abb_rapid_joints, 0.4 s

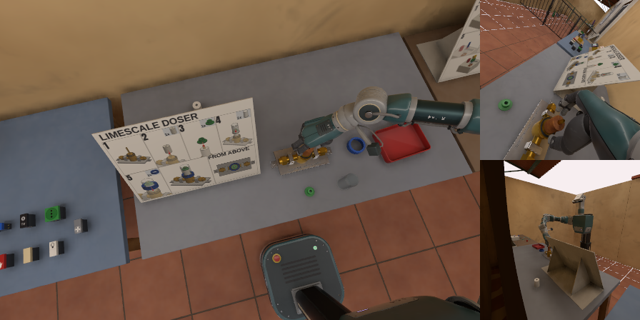R joints 99 37 -113 97 -56 43 130, 508 -11 112, 0 0 -100, -1 100 0, 46, tips 15 16 125, 23 78 126, 7 78 126, -10 40 66, -22 39 60. Torso joints 713. Base. Camera 324 248 832, 27 -5 -96, -24 -97 -1
MoveAbsJ [98.6,37.5,-113.1,96.8,-56.1,43.3,130.3], vmax, fine, tool0;
g_MoveTo 46.2;
Set_thumb [14.7,16.5,124.6];
Set_index [23.4,77.6,125.6];
Set_middle [6.7,77.6,125.6];
Set_ring [-10.0,40.1,65.7];
Set_little [-21.6,39.3,59.8];
Set_torso [712.6];
Set_base [0.0,0.0,0.0];

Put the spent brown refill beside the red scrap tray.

MoveAbsJ [97.9,37.5,-113.4,96.8,-56.7,42.4,130.0], vmax, fine, tool0;
g_MoveTo 44.7;
Set_thumb [14.7,18.3,124.6];
Set_index [23.4,76.2,125.7];
Set_middle [6.7,76.2,125.6];
Set_ring [-10.0,40.1,65.6];
Set_little [-21.4,39.3,59.8];
Set_base [0.1,-0.1,0.0];
